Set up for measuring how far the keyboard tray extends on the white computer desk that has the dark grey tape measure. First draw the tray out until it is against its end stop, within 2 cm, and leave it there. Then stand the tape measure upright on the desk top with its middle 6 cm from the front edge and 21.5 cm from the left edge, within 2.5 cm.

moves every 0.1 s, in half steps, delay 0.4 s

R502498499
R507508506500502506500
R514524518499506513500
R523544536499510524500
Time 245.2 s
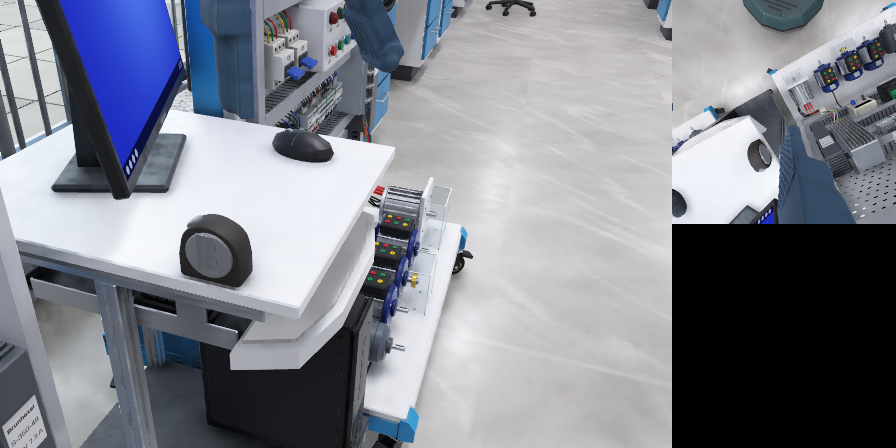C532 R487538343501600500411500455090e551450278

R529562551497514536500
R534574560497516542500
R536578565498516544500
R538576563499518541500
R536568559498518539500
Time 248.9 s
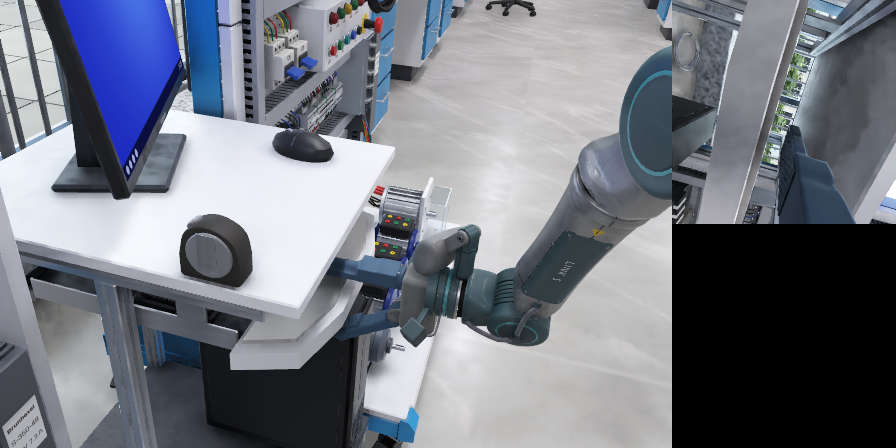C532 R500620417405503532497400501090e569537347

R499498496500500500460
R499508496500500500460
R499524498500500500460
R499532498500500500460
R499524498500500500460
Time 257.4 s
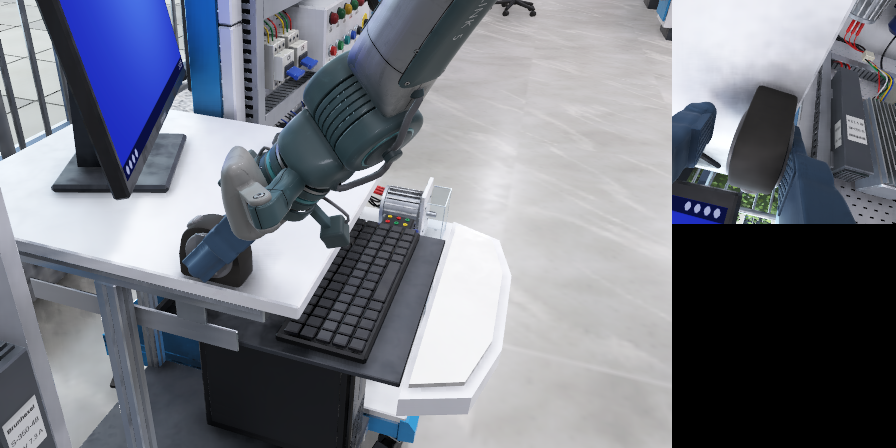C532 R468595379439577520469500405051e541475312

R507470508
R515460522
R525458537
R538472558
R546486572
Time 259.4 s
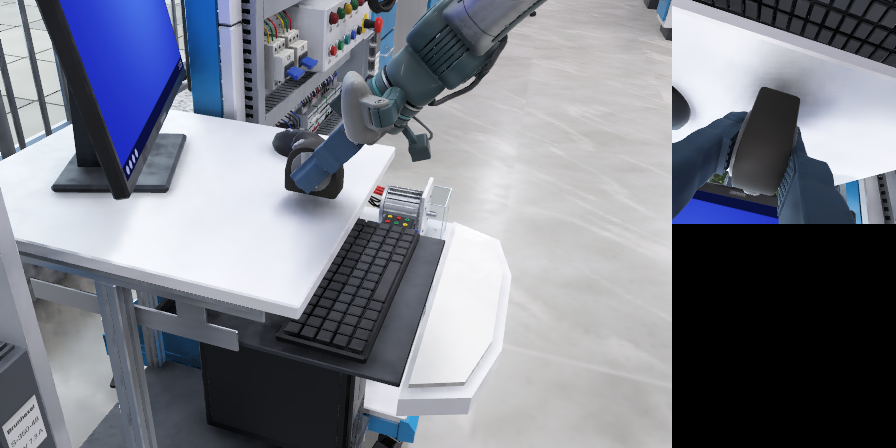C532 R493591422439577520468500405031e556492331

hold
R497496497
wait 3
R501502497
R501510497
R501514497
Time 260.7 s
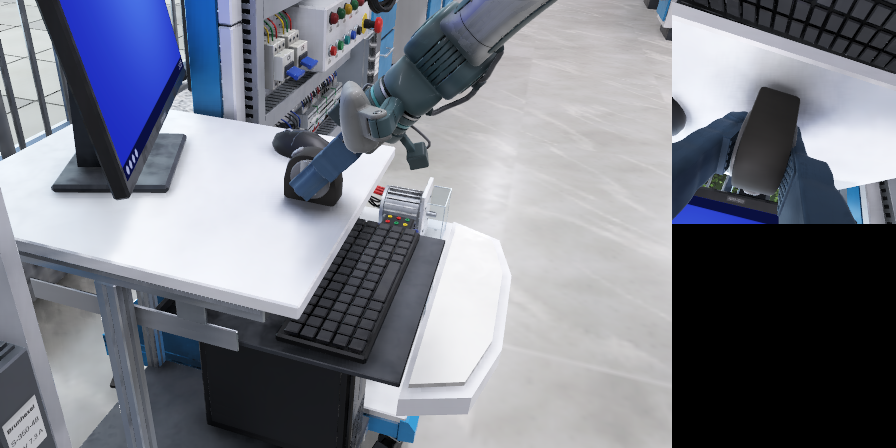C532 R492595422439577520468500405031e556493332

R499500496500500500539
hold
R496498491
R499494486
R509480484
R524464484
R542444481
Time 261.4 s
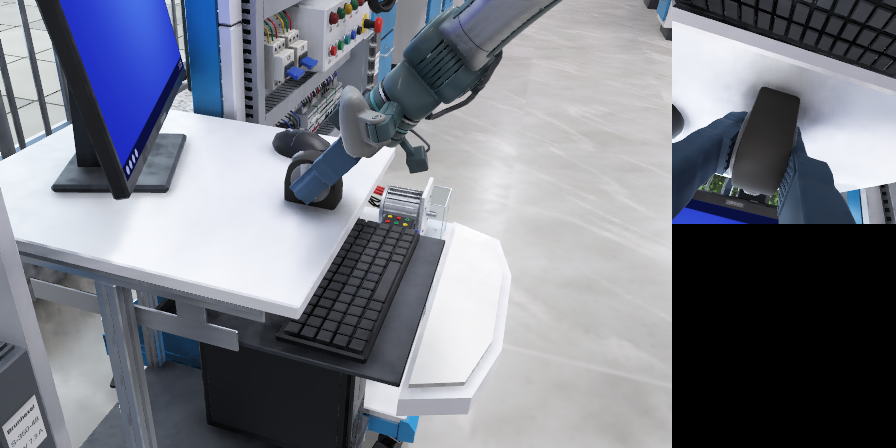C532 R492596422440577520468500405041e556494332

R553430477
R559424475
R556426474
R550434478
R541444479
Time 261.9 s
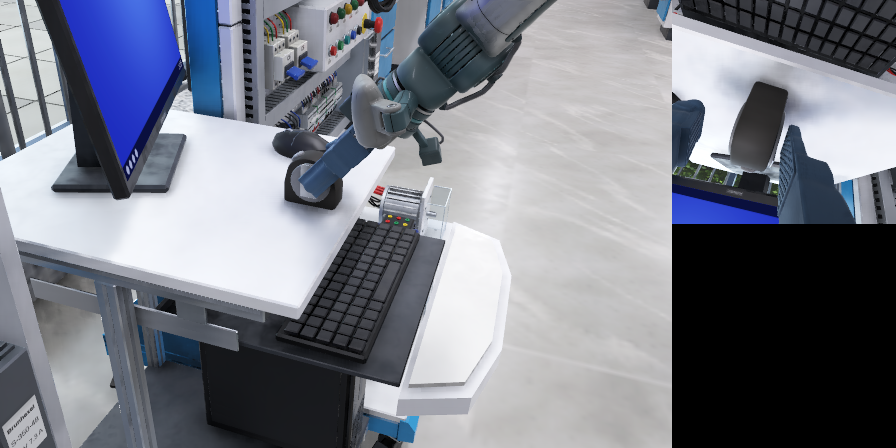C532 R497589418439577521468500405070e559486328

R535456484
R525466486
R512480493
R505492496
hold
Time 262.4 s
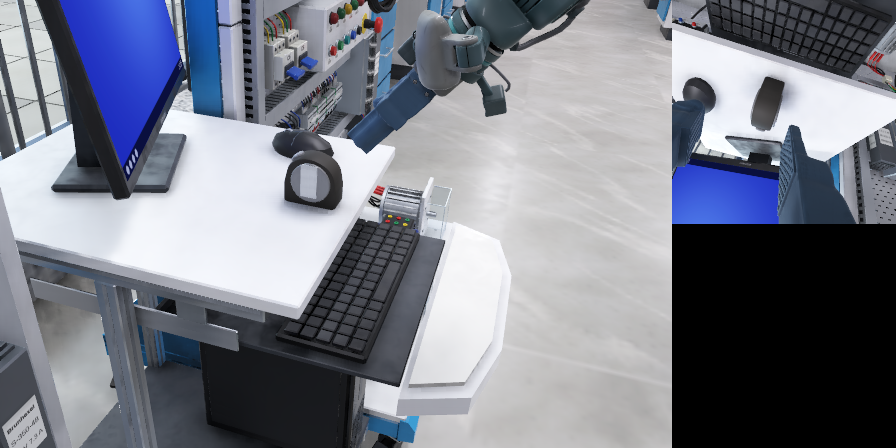C532 R512570412439577521468500405070e568471318

hold
R499496496
hold
hold
hold
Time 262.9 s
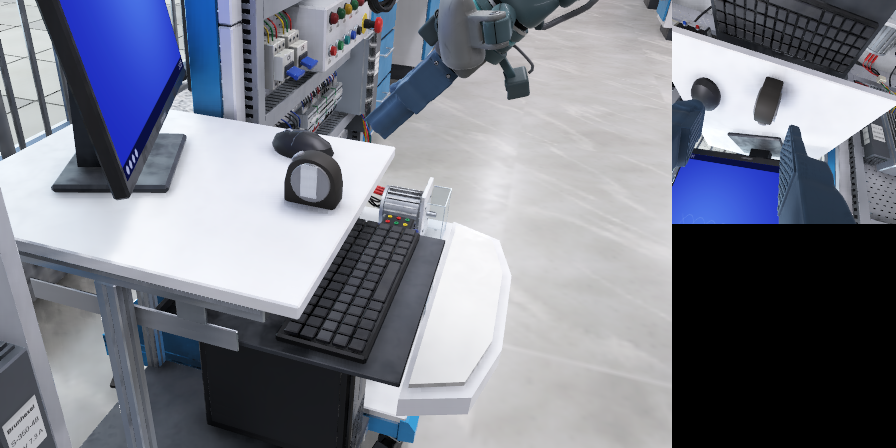C532 R514567411439577520468500405070e569469317

hold
hold
hold
hold
hold
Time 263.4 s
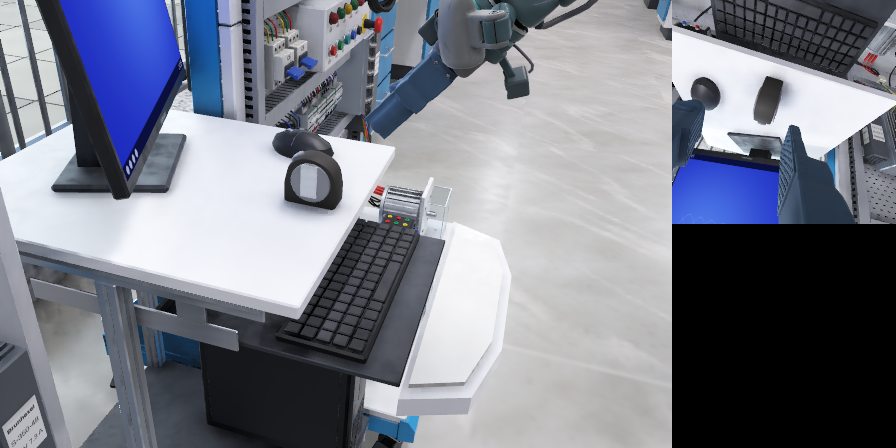C532 R514567411439577520468500405070e569469317

hold
hold
hold
hold
hold
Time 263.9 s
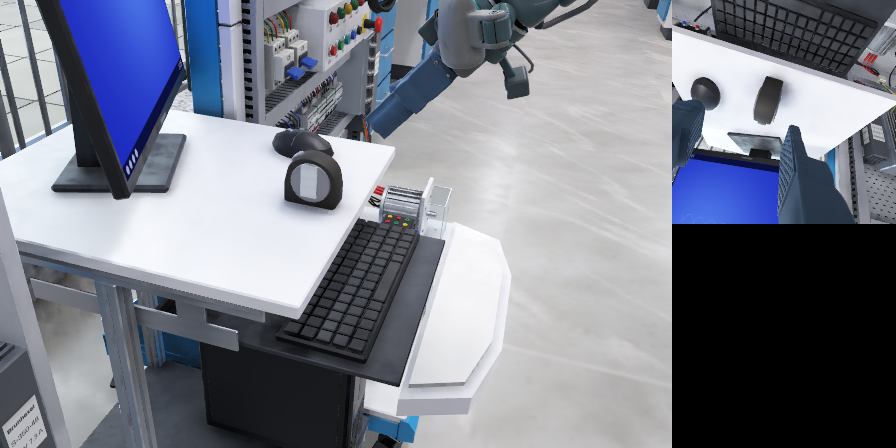C532 R514567411439577520468500405070e569469317

done
